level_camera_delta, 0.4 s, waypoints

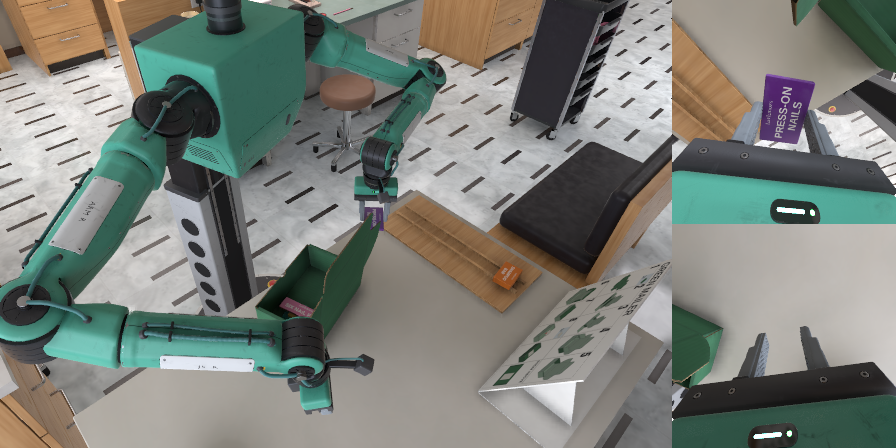R -16 840 413, 16 98 11, 10 9 -99, 40. L 108 889 955, 1 100 0, -100 1 5, 53. Base. Camera 1014, 0 69 72, 100 -1 0

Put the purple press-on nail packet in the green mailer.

R500501499500500500500 L410500460500446501490 B500500500
